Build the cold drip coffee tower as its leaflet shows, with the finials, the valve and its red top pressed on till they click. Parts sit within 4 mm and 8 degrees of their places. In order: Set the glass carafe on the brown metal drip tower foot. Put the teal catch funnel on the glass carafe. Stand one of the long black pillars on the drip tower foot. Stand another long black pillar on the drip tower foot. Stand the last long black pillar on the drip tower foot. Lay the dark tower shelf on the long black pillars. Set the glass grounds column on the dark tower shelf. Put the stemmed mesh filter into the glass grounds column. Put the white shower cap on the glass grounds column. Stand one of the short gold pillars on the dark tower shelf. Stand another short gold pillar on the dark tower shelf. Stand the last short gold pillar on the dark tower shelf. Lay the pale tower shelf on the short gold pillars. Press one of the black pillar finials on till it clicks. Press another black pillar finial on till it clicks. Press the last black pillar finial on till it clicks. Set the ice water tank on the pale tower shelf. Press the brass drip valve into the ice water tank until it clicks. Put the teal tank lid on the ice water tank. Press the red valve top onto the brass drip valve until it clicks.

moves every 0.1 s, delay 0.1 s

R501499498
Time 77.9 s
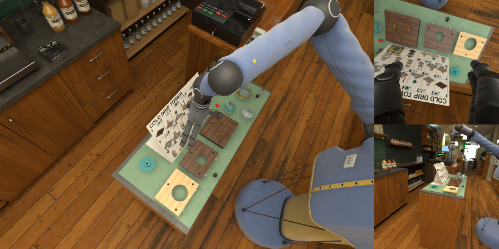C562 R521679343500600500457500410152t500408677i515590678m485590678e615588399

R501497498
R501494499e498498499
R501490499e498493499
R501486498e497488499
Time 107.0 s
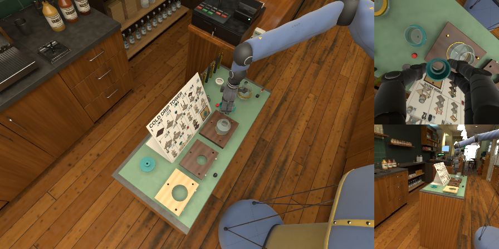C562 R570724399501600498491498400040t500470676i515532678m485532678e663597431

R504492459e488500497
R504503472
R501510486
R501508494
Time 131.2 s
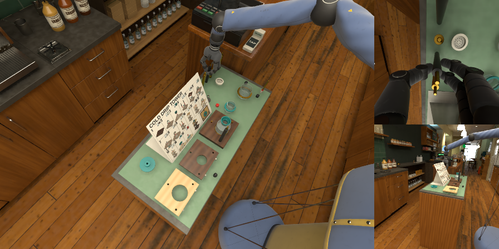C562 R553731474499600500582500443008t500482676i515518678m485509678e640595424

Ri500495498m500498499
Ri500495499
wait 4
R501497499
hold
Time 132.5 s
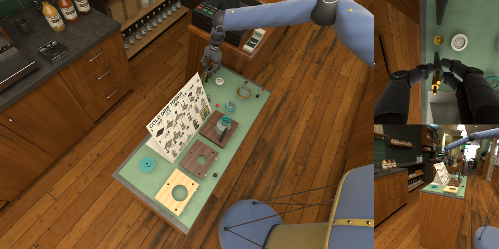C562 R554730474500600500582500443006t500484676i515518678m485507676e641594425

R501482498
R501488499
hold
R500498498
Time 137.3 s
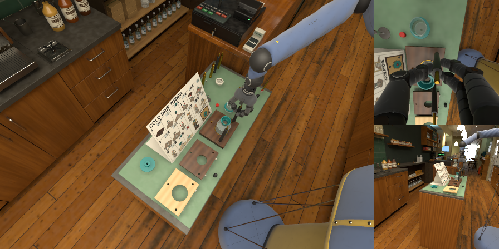C562 R587719390504600500581496442006t500483676i515517678m485507676e669584432

R500507499
R500507499
R501509498
R501508498t500504499i500496499e499503500
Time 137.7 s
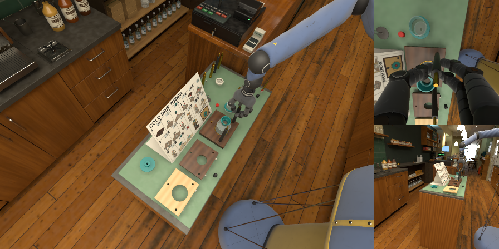C562 R587723390505600500581496442006t500483676i515516677m485507676e668586432

R500505499
hold
hold
hold
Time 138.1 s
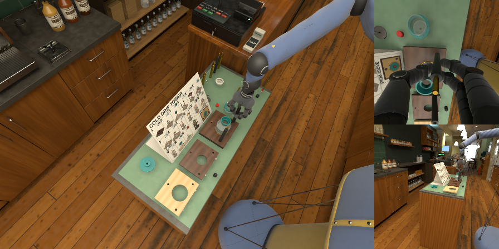C562 R587725390505600500581496442006t500483676i515517677m485507676e667586431

R501496498
R501492498
R501489499
R501489499
R500489498
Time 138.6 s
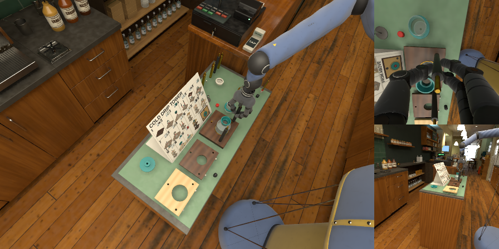C562 R587723390504600500581496442006t500483676i515517678m485507676e668585431

R500490498
R500494498
hold
hold
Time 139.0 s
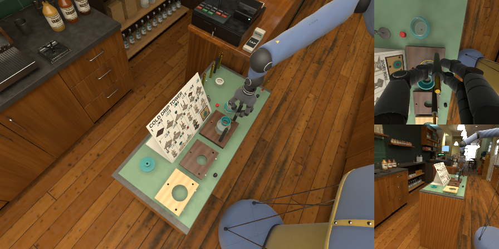C562 R587719390504600500581496442006t500483676i515517678m485507676e669584432

hold
hold
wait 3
R501504498501500501500
R501508498501500503500
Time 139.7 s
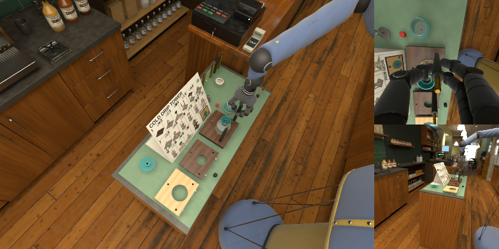C562 R587720390504600500581496442006t500483676i515517678m485507676e668584432

R501508498
R501505499501500501500
hold
R500499498
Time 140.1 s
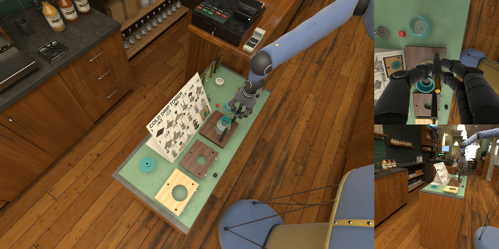C562 R587723390502600501581499442006t500483676i515517678m485507676e669586432

hold
hold
hold
R500502499
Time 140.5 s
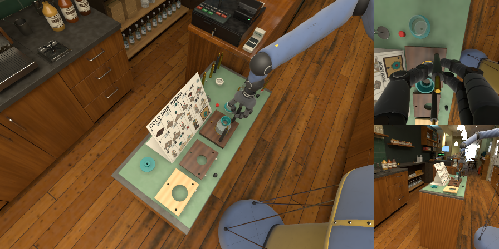C562 R587724390502600501581499442006t500483676i515517678m485507676e669586432

R500506499
R500508498
R500507498
R501506498
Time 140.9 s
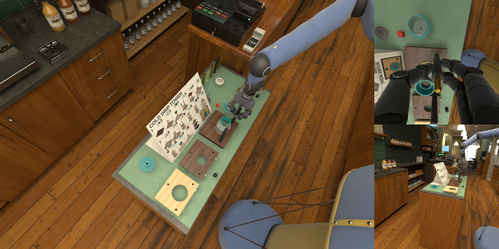C562 R587726390502600501581499442006t500483676i515517678m485507676e669588432

R501506498
R500503498500500501500e500501500
hold
hold
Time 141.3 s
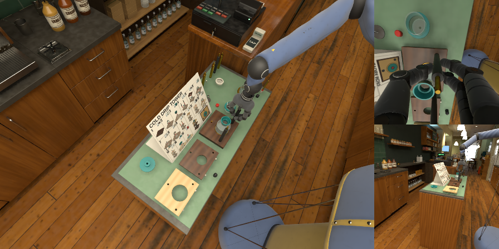C562 R587729390502600501581499442006t500483676i515517677m485507676e668589432

R501499499
Rt500502499
Rt500501500i500499500
R500498498t500499500i500501500m500501500
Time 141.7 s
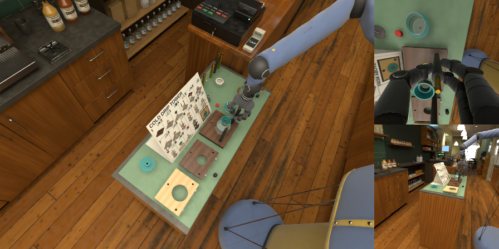C562 R587729390501600501581500442006t500483676i515517677m485507676e668589432

Rt500498500i500502500m500503500
Rt500496500i500503500m500504500
Rt500496500i500504500m500505500
Rt500489500i500511500m500518501
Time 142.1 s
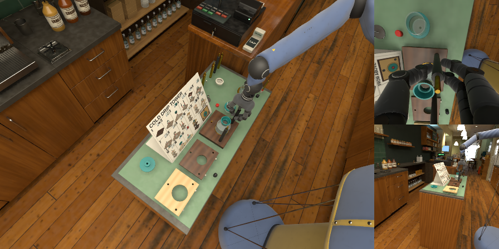C562 R587729390501600501581500442010t500481676i515519678m485509676e668589432

Rt500491500i500509500
Ri500506500m500514501
Rm500507501
R500492499
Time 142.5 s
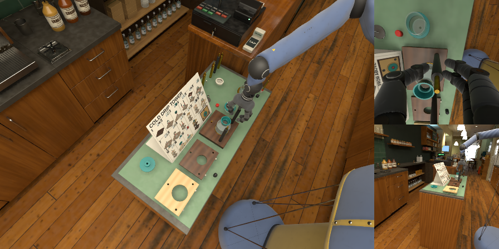C562 R587729390501600501581500442033t500471676i515528678m485525677e668589432

R500483499
R500471498
R500461498
R501454500e509477499
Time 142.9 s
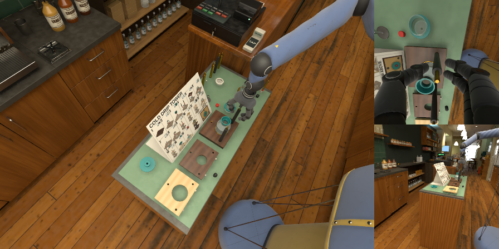C562 R587723390501600501581500442035t500470676i515528678m485528678e671586432

R500451502e511474499
R498451509e513476499
R496455519t500499500m500501500
R494466531
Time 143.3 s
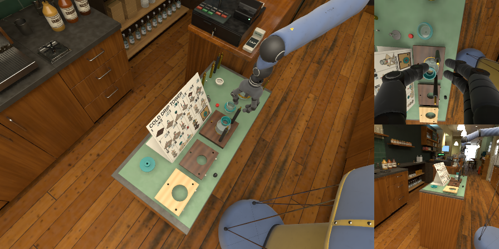C562 R587702392500600501582500442035t500470676i515528678m485528678e676575432

R492481540
R491492546
R491500548t500499500i500501500m500501500e503501500
R491505547e499502500
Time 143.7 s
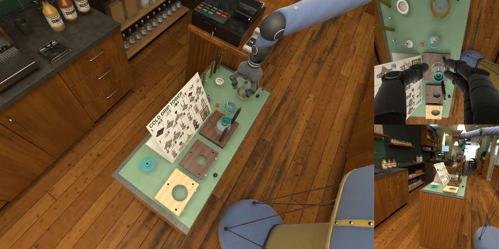C562 R584693409501600500582499442036t500470676i515528678m485529678e682571432

R491505546501499500500e496503500
R492506546
R491506546501500501500i500501500m500501500
R491506548
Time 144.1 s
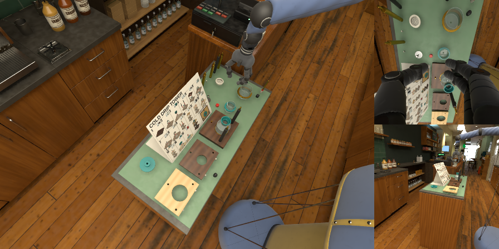C562 R580696431502600500582498443038t500469676i515529678m485529678e680572432

R491505547
R491506546
R491506546t500499500i500501500m500501500e480504498
R491506547
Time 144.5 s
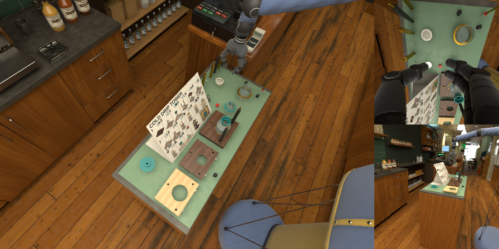C562 R577698450501600499582499443039t500469676i515530678m485530678e675574432

R491505547
R492506546
R492506547t500499500i500501500
R492505545501500501500
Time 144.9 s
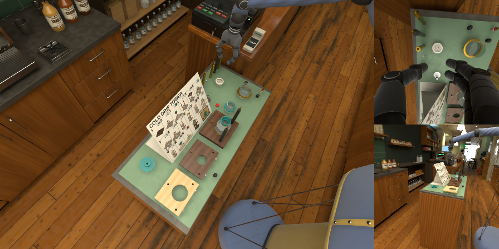C562 R573702475501600499582499443040t500468676i515531678m485531678e665577430

R492505540
R493503532
R495502521
R498500511
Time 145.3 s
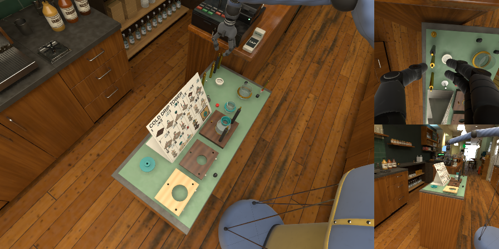C562 R570705493500600499582499443042t500467676i515531678m485531678e651582428

hold
R501498499
hold
hold
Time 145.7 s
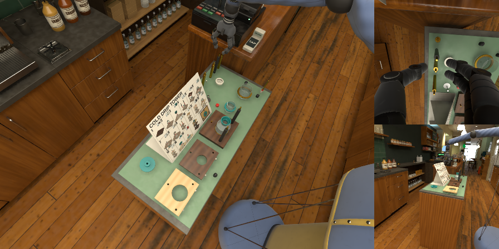C562 R570705497500600500582500443042t500467676i515532678m485531678e649583427

R500505497
R500514497t500501500i500499500m500499500
R500520498t500502500i500498500m500498500
R500523498t500505499i500496499m500496499
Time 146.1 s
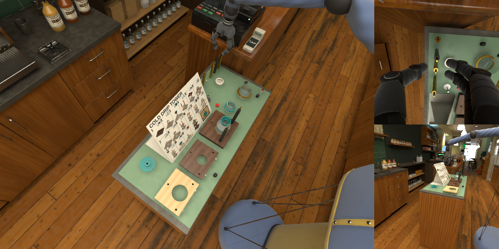C562 R570709497500600500582500443042t500467676i515531678m485531678e648585427

R500524497t500501500i500499500m500499500
R501523498t500504499i500497499m500497499
R502523498t500502501i500497501m500498501
R501522498t500501500i500499500m500499500
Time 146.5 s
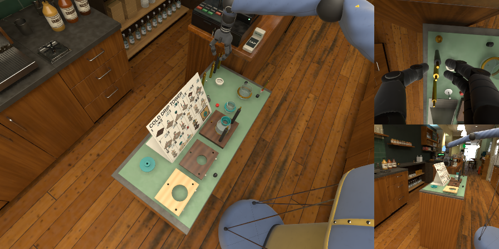C562 R569720497501600500582499443036t500470676i515529678m485528678e645592426

R501520498t500503500i500497500m500497500
R501517498t500501500i500499500m500499500
R501512497t500503500i500498500m500498500
Rt500501500
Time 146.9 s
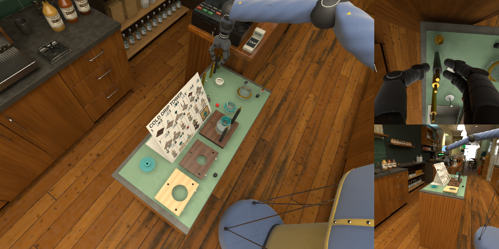C562 R569730497500600500582500443030t500473676i515526678m485526678e643599425

Rt500502500m500498500
Rt500499500i500501500m500501500
R501498498t500502500i500498500m500498500
Rt500503500i500497500m500497500
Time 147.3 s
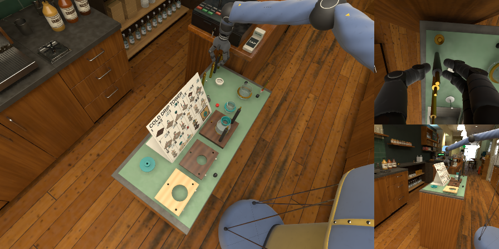C562 R570731497500600500582500443028t500475676i515525678m485525678e643599425

Rt500504500i500496500m500496500
Rt500504500i500496500m500496500
Rt500504500i500496500m500496500
Rt500504500i500496500m500496500
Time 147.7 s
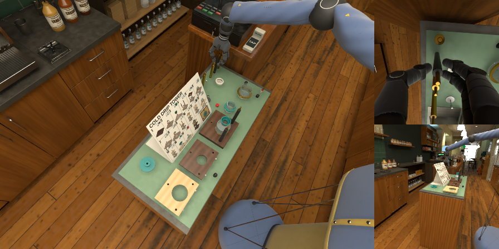C562 R569731497500600500582500443021t500478676i515522678m485521678e643599425

Rt500504500i500496500m500496500
Rt500504500i500496500m500496500
Rt500504500i500496500m500496500
Rt500499500i500501500m500496500
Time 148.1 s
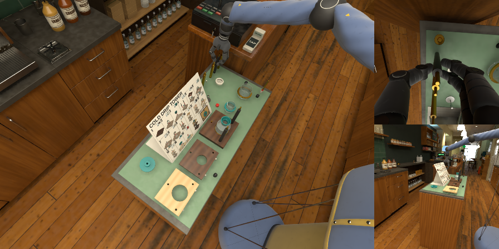C562 R569731497500600500582500443013t500482676i515518678m485517678e643599425

Rm500496500
Rm500496500
Rm500496500
Rm500496500
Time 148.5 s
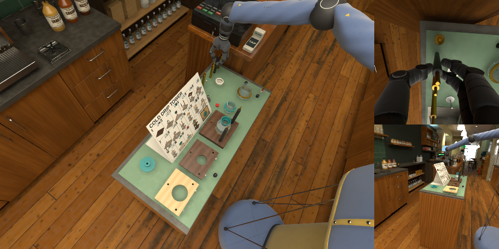C562 R569731497500600500582500443012t500481676i515519678m485512678e643599425

Rm500495500
Rt500502499i500498499m500499499
Rt500505499i500495499m500498499
Rt500504500i500495500m500499500
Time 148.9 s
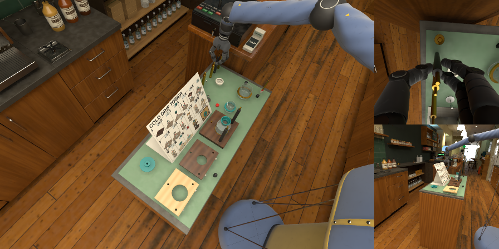C562 R569731497500600500582500443009t500482676i515519678m485508678e643599425

Rt500499500i500499500m500500501
Rt500502499i500498499m500499500
Rt500503498i500497498m500498499
R501494498t500505498i500496498m500496498
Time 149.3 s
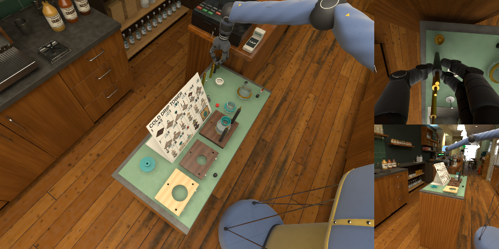C562 R569731497500600500582500443008t500483676i515518678m485507678e643599425

R501486498i500496499m500497499e492496498
R501481498
R500480498
R501485498t500503499
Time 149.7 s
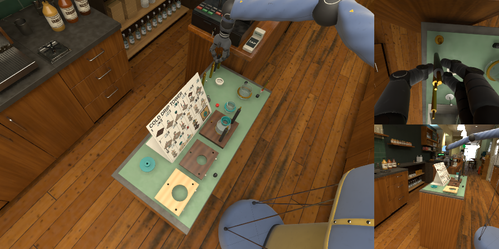C562 R569726497500600500582500443005t500484676i515518678m485504676e644595426

Ri500495498
R500497498
hold
hold
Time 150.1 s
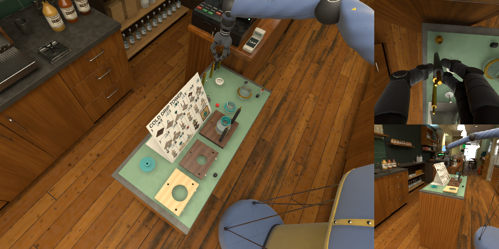C562 R569724497500600500582500443005t500484676i515518678m485504676e644594426

hold
hold
R502497497
hold
R501497498
